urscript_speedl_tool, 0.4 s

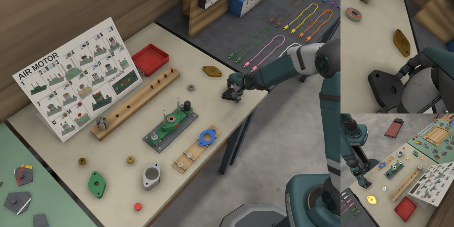R 265 949 776, 0 100 2, -31 -2 95, 41, tips 15 6 124, 15 81 125, 6 44 74. Base. Camera 964, 0 82 58, 100 0 0

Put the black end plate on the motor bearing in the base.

speedl(in_tool([0.000, 0.000, 0.000, 0.00, 0.00, 0.00]), a=5)
rq_move(199)
set_thumb([0.003, 0.077, -0.010])
set_index([0.007, -0.071, -0.014])
set_middle([0.001, 0.000, -0.012])
set_base([0.000, 0.000, 0.000])
